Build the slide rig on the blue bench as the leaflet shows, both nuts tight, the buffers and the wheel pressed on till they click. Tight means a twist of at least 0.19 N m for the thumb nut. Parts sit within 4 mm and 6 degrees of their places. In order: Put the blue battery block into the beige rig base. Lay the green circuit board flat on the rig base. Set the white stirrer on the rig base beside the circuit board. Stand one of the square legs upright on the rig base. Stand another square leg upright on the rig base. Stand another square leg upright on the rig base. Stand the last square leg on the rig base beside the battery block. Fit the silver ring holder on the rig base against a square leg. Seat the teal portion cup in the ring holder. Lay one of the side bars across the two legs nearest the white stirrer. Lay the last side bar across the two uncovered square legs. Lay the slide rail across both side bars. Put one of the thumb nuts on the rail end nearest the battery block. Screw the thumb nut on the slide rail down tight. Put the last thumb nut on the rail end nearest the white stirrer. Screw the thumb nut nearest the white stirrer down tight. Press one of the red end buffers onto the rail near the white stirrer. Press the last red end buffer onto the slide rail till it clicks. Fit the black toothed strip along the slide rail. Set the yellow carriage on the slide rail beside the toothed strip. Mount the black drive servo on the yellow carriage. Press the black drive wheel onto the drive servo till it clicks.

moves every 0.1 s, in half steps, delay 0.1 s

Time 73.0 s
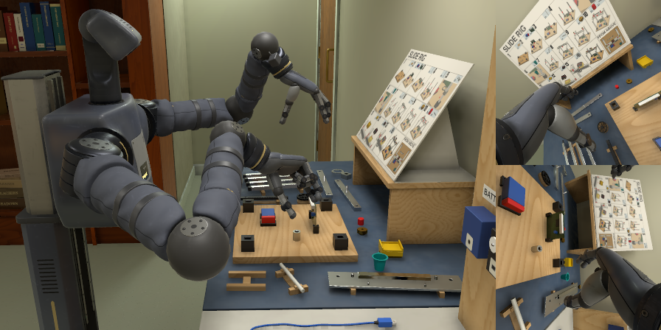C518 R526598490545583467570490570070t515504625i524591625m506589625r490540566l479539560e477582411 L536568569500600500400500499096t515512623i521394624m504394625r487393622l472396602e491572627

R485518475512524514500t500504500i500494500m500495500
R485516475512524514500t500504500i500495500
R487516473512524514500t500504500i500495500m500495500
R485516472512524514500t500504500i500495500
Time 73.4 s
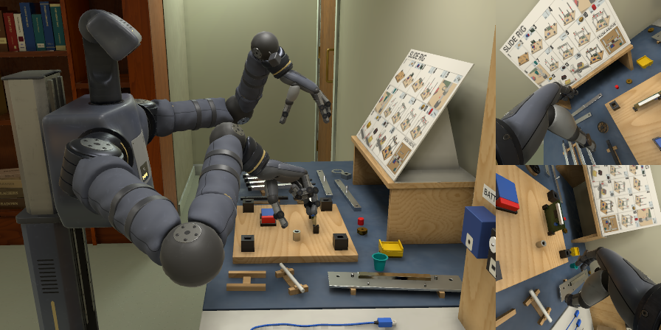C518 R522602484530590468583492555060t515509625i524584625m506583625r490540566l479539560e475584409 L536568569500600500400500499096t515512623i521394624m504394625r487393622l472396602e491572627

R484516473512524514500t500504500i500495500m500495500
R485518472512524514500t500504500i500495500m500496500
R490520470512522514500t500504500i500495500m500495500
R494530472509518511500t500504500i500495500m500496500
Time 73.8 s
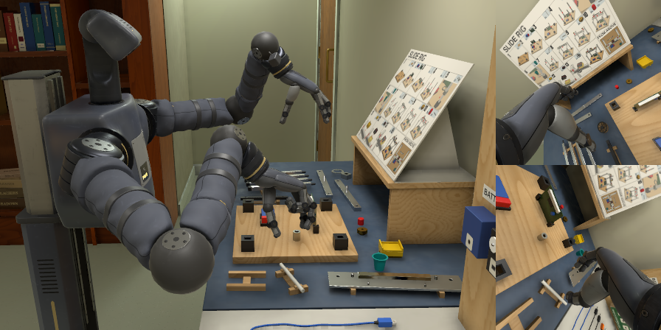C518 R518607478515595472592497539049t515513625i524577625m506577625r490540566l479539560e470585406 L536568569500600500400500499096t515512623i521394624m504394625r487393622l472396602e491572627

R494542477507512507500t500504500i500495500m500495500
R495548482503506503500t500504500i500496500
R497546486t500505500i500497500m500497500
R498536493500500500500t500505500m500498500
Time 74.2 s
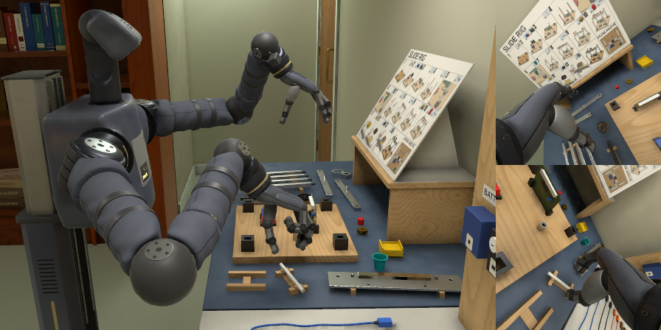C518 R517616473508597475595500532038t515518625i523571625m506572625r490540566l479539560e464588402 L536568569500600500400500499096t515512623i521394624m504394625r487393622l472396602e491572627

R499524499t500502500
R500512500t500508498i500496499m500495498r500500499l500500499
Rt500502500i500499500m501500500r500501500l501500500
R500500500t500505499i500498500m500498500r500500499l500500499
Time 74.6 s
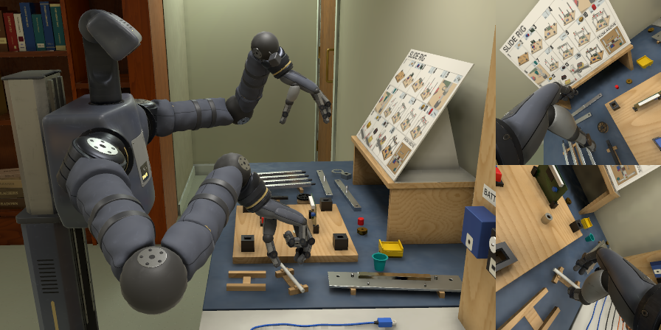C518 R517620473508597475595500532028t515525624i523568625m506568624r490540566l479539559e463589402 L536568569500600500400500499096t515512623i521394624m504394625r487393622l472396602e491572627

Rt500498501i500502501m500502501r500500501l500500501
hold
R499504499
R497510500
R499516501
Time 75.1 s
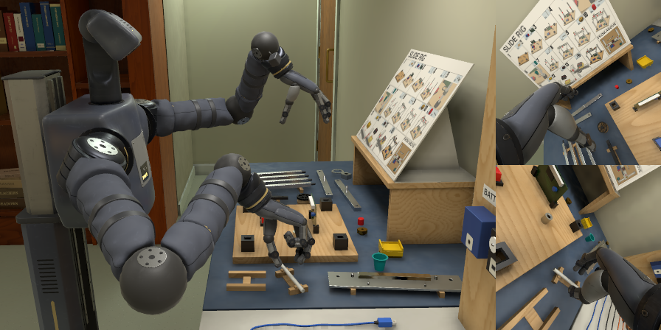C518 R517621473508597475595500532031t515524625i523570626m506570625r490540567l479539560e462589402 L536568569500600500400500499096t515512623i521394624m504394625r487393622l472396602e491572627

R501518501
R503520500
R501518499
R500518500
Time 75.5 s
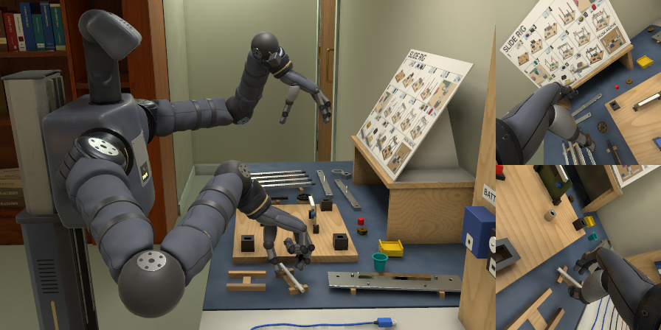C518 R517625473508597475595500532031t515523625i523570626m506570625r490540567l479539560e461591402 L536568569500600500400500499096t515512623i521394624m504394625r487393622l472396602e491572627

R500516500
R500510500
R500506500
hold
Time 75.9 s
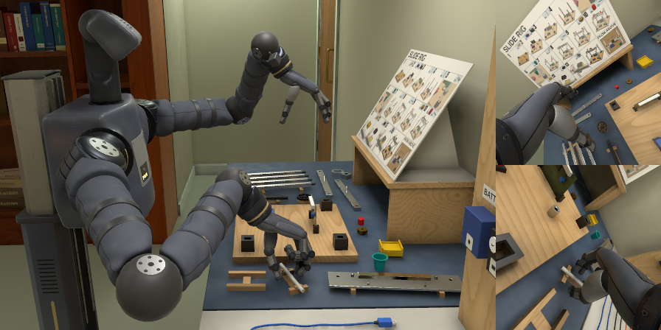C518 R517628473508597475595500532031t515523625i523570626m506570625r490540567l479539560e461592402 L536568569500600500400500499096t515512623i521394624m504394625r487393622l472396602e491572627

hold
hold
Rt500506500i500494500m500495500
hold
Rt500506500i500493500m500495500
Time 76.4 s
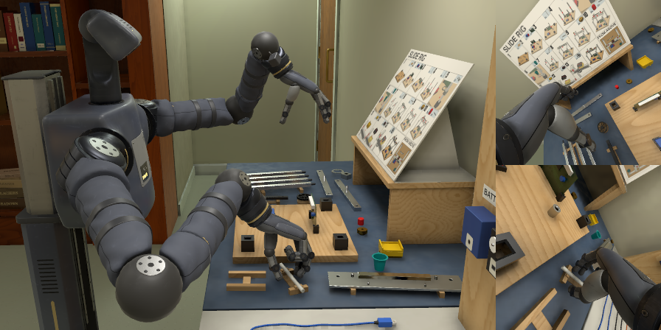C518 R517628473508597475595500532023t515528625i524565626m506566625r490540567l479539560e461592402 L536568569500600500400500499096t515512623i521394624m504394625r487393622l472396602e491572627

Rt500505500i500493500m500495500
Rt500505500i500493500m500495500
Rt500505500i500493500m500495500
Rt499505500i500493500m500495500
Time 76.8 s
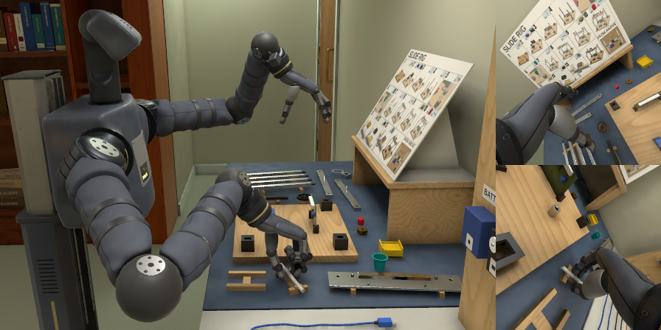C518 R517628473508597475595500532010t516534625i524557626m506560626r490540567l479539560e461592402 L536568569500600500400500499096t515512623i521394624m504394625r487393622l472396602e491572627

Rt499505500i500493500m500495500
Rt500506500m500494500
Rt500503499i499495498m500499499
Rt501512496i498493498m500496498r500500498l500500498
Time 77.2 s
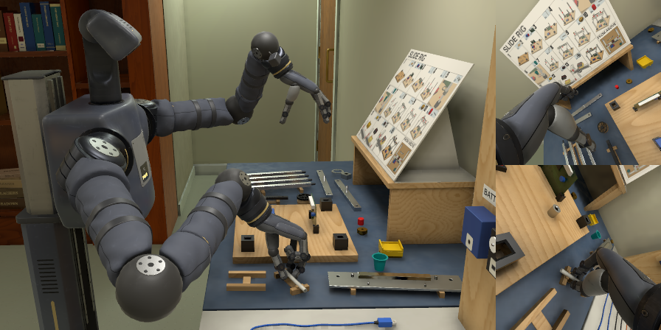C518 R517628473508597475595500532004t514535626i524551626m506555626r490540567l479539560e461592402 L536568569500600500400500499096t515512623i521394624m504394625r487393622l472396602e491572627

Rt503522492i498492497m499493496r500500497
Rt505528489i498491496m499490495r500500497l501500497
Rt504525489i497489495r500500497
Rt504525489i496487495m499488494r500500497l501501497
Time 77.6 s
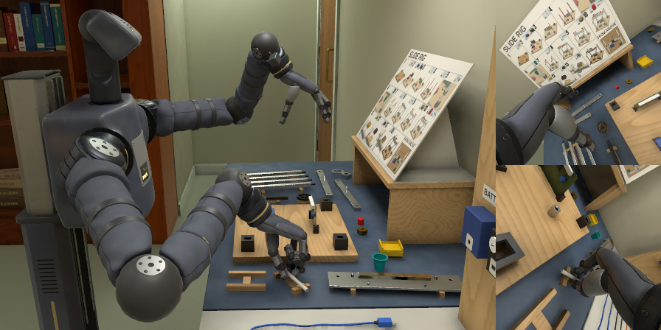C518 R517628473508597475595500532001t514538625i525551626m506556625r490540563l479539557e461592402 L536568569500600500400500499096t515512623i521394624m504394625r487393622l472396602e491572627

Rr500500497
Rt504524490r500500497l500500498
Rr500500497l500500498
hold
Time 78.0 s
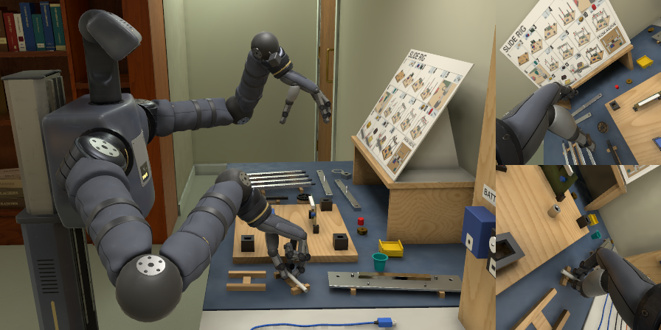C518 R517628473508597475595500532001t514537625i524551626m505555625r490540559l479540554e461592402 L536568569500600500400500499096t515512623i521394624m504394625r487393622l472396602e491572627

R500498500m501490495r500501498l500501498
R500492500
R500484500
R499478499r499501499l500501499e504484499
R499476499
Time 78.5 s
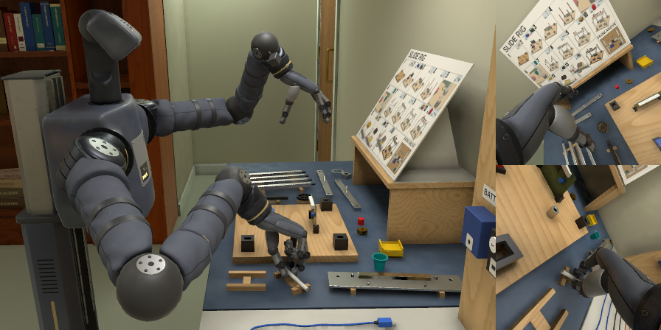C518 R517626473508597475595500532001t514537625i524550626m507555625r490541557l479541552e461590402 L536568569500600500400500499096t515512623i521394624m504394625r487393622l472396602e491572627

R501478499
R503478500t505526490i497489495r500501499
R500480500
R500486500
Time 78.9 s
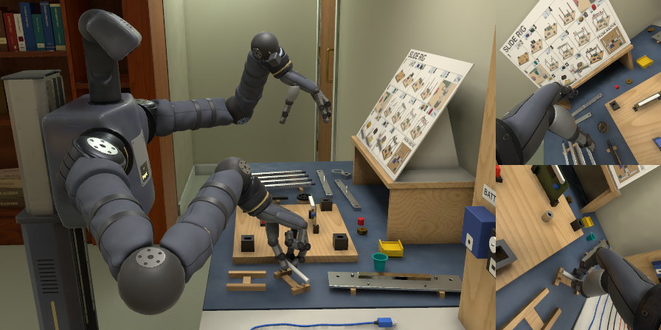C518 R517621472508597475595500532001t514536625i524549625m507555625r490542556l478542551e462588402 L536568569500600500400500499096t515512623i521394624m504394625r487393622l472396602e491572627

R500492500t506527489i497492497r500501499
R500496500
hold
hold
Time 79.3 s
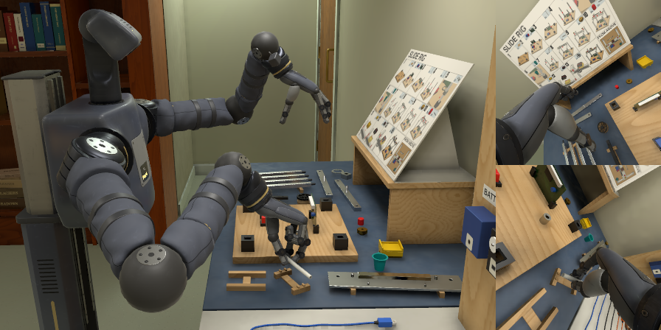C518 R517619472508597475595500532000t514536625i525548625m507555625r490543556l478542551e463588402 L536568569500600500400500499096t515512623i521394624m504394625r487393622l472396602e491572627

R503490506504502501500
R506478511511506503500
R506464517517508505500
R506456520521508507500
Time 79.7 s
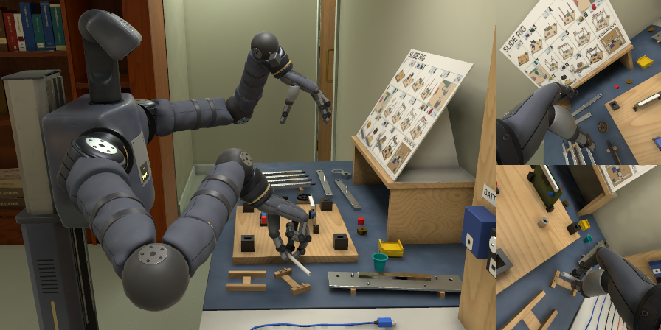C518 R518616474506598481596500529000t514536625i525548625m507555625r490543556l478542551e464587403 L536568569500600500400500499096t515512623i521394624m504394625r487393622l472396602e491572627

R506456520524510507500t507527489
R507462518524510507500
R507474518524510507500
R505484518524510507500
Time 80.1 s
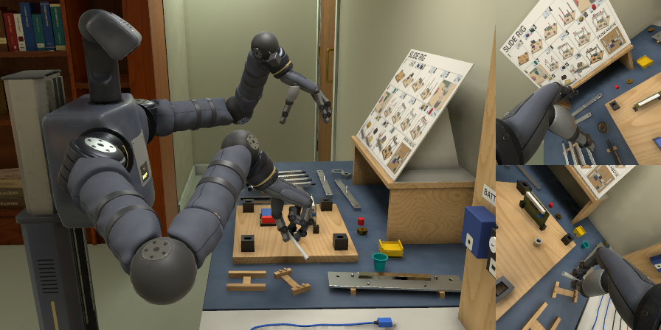C518 R519607479500600498598500522000t515536625i525548625m507555625r490543556l478542551e466586404 L536568569500600500400500499096t515512623i521394624m504394625r487393622l472396602e491572627

R506490517524510507500
R507490518524510507500
R507492518524510507500
R506492517523510505500
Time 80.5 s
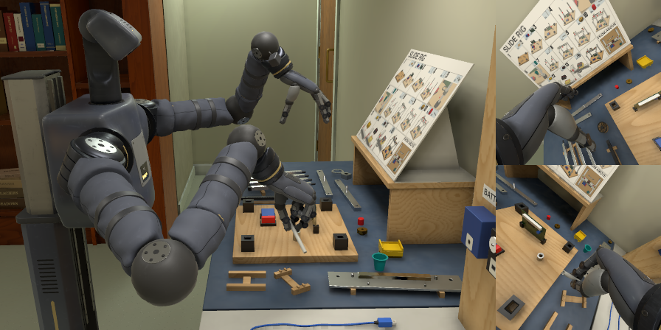C518 R520605484495599516599502515000t515537625i525549625m507555625r490543556l478542551e466587404 L536568569500600500400500499096t515512623i521394624m504394625r487393622l472396602e491572627

R503492517523510505500
R503490517524512507500
R505490518524512507500
R505490518524510507500
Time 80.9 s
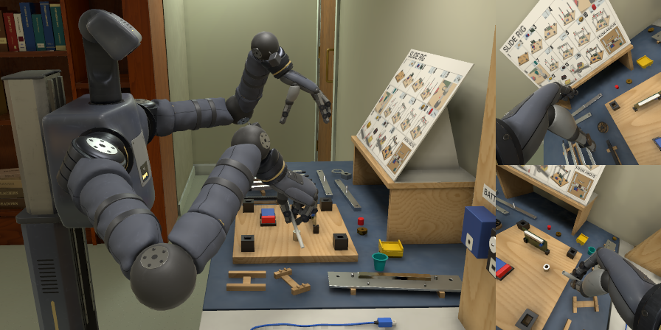C518 R521603488493594534600505507000t515537625i525549625m507555625r490543556l478542551e466589404 L536568569500600500400500499096t515512623i521394624m504394625r487393622l472396602e491572627

R503492517524510507500
R504492515524510507500
R504492515524510507500t507527489m498489495e491504497
R503492517524510507500
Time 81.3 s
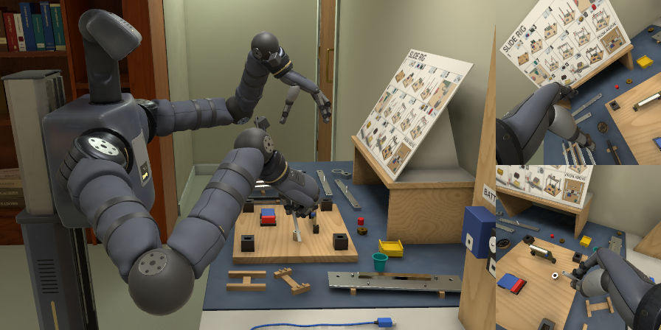C518 R522601493491585551600510501000t515537625i525549625m507555625r490543556l478542551e464591404 L536568569500600500400500499096t515512623i521394624m504394625r487393622l472396602e491572627

R503492517524510507500
R503492517523510505500t506527488m499491495
R505492518523510505500
R506492520524510507500
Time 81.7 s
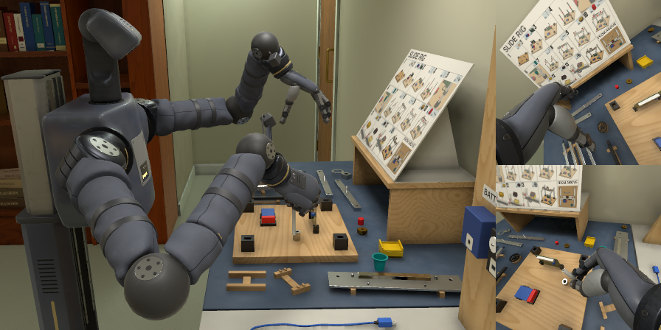C518 R523599497492575566599515495000t516536625i525549625m505553624r490543556l478542551e463593404 L536568569500600500400500499096t515512623i521394624m504394625r487393622l472396602e490572627

R506494520524510507500m500492496
R506500520524510507500
R506504523524510507500
R506508523524510507500
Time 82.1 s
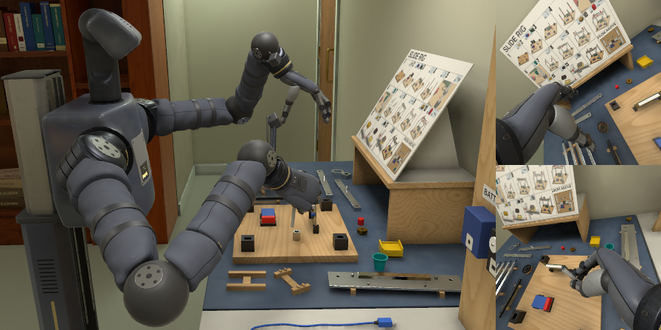C518 R524597502493561579597522491000t516537625i525549625m505553624r490543556l478542551e462598405 L536568569500600500400500499096t515512623i521394624m504394625r487393622l472396602e490572627

R505510521524510507500
R505510521523510505500
R503510520518510504500t504527488i496490496m500493497
R503512517514506503500
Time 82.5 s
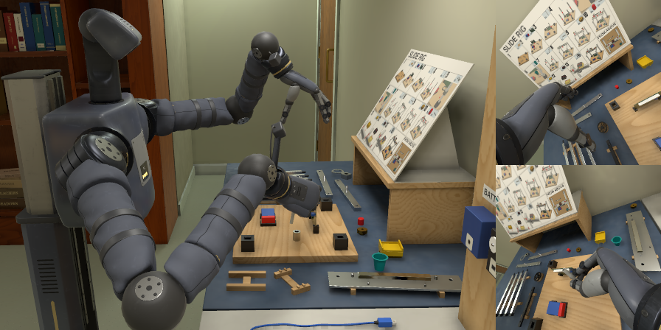C518 R526599507497546589595528488000t516537625i525549625m505553624r490543556l478542551e460603407 L536568569500600500400500499096t515512623i521394624m504394625r487393622l472396602e490572627

R503516511509504503500
R503516503
R500510500
hold
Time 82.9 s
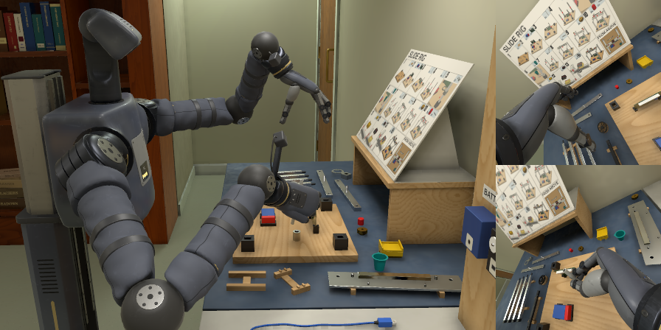C518 R526602509499541591595530487000t516537625i525549625m506554625r490543556l478542551e459606408 L536568569500600500400500499096t515512623i521394624m504394625r487393622l472396602e490572627

hold
hold
R500500500500500497500
R499500499499500496500
R497502500498500493500
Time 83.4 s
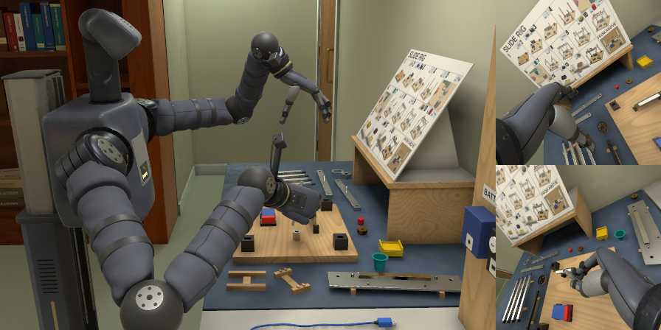C518 R526602509500542591595529487000t516537625i525549625m506554625r490543556l478542551e459606408 L536568569500600500400500499096t515512623i521394624m504394625r487393622l472396602e490572627

R497506500498500490500
R497506500500500489500
R497504500500500489500
R497504500500500489500
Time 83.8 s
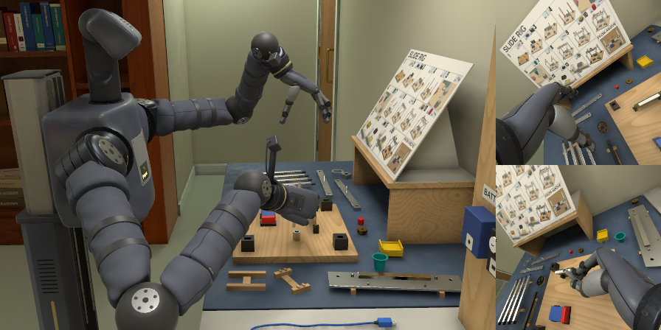C518 R526603509502542591597522487000t516537625i525549625m506554625r490543556l478542551e457607407 L536568569500600500400500499096t515512623i521394624m504394625r487393622l472396602e490572627

R497504500500500489500
R497504500498500490500
R499502499498500493500
R499502499500500494500
